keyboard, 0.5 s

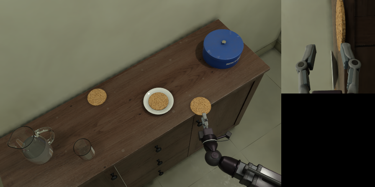R 183 1258 578, -10 2 99, 0 100 -2, 35. Camera 1286, -8 86 50, 100 9 0

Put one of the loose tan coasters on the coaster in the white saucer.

> f19
